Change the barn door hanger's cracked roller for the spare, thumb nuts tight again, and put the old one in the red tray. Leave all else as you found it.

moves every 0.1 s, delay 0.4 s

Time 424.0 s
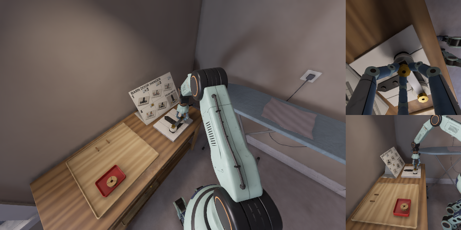C549 R521678398500600500481500402021t500482646i517510646m484508646e533558334

R500499499500553500500
R500499499500556501500
R500499499500556501500i463484473m532482475
R499499499500556500500i461488473
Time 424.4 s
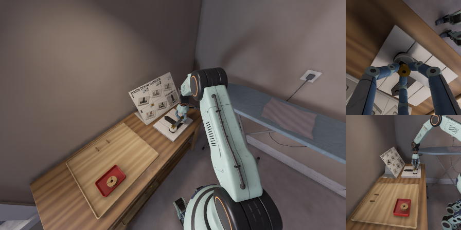C549 R521678398500600500437500422021t500482646i517510646m484509646e533558334

R498499498500557500500i458492472m529478475
R498499500500556500500i461496475m527473475
R498498500500557501500i461499475m526470474
R498498501500556501500
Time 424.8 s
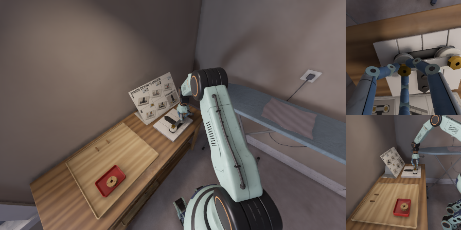C549 R522678398500600500400500493022t500483646i521501645m488514645e533558333

R498498501500557500500t501526484i460500475m525469474
R498499502500556500500t501526484i460501475m525468474
R498499502500556500500
R499499502500556500500t501526484i460502475m526468474
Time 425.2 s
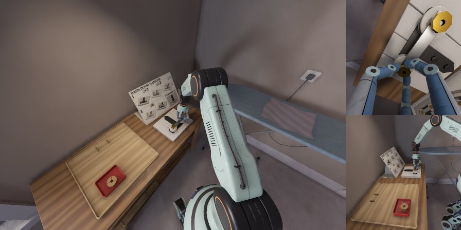C549 R522678397500600500429500570021t500483645i519499645m488516645e533558334

R500499502500555500500
R501499502500550501500
R502500501500544501500
R503500499500537500500t501527484i470490478m536476472
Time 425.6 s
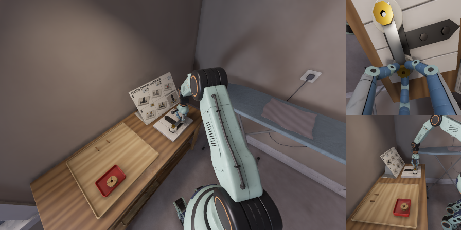C549 R521678397500600500504500600021t500483646i517503645m484513646e533558334

R503499499500531500500t500525485i477485482m542486472
R502497499500525501500t500520488i489477488m550496469
R501497499500521500500i493472489m548500473
R501497500501519500500t499519488i492469487m548500472
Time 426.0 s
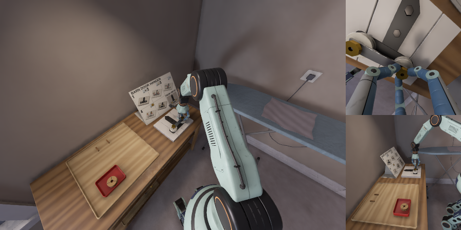C549 R521679398500600500568500573024t500486644i502517641m472497646e533558334

R500498501501518500500t499519488i489467484m548500471
R499499501501514500500t499519487i487467482m549500470
R499499502501509501500t498520487i485466481m549500469
R498499502501507501500t498520487i484465480m549500469
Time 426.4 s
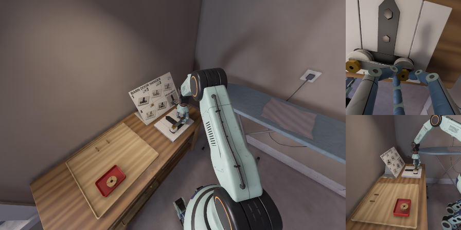C549 R521679397500600499589500545024t500489644i501521642m474496646e532558334

R498499502500506500500t498520487i483464479m549500468
R498500503500506500500t498520487i482464478m550500468
R498500503501507501500t497520487i482463478m550500467
R498500503501511501500t497520487m550501467
